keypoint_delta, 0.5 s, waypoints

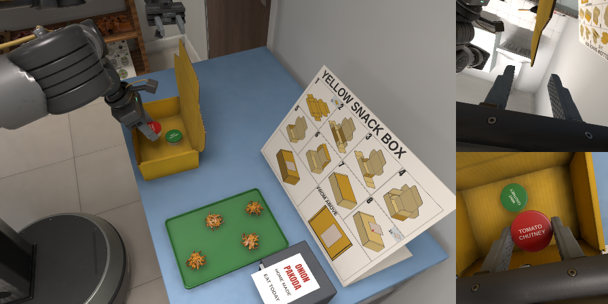R -210 626 603, 35 93 11, 31 0 -95, 50. L -157 467 832, 31 0 -95, 95 9 31, 45. Base. Camera 1528, 0 77 64, 100 0 0

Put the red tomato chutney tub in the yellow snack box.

R488575526503499496500499505 L500500500500500499500500499 B500500500
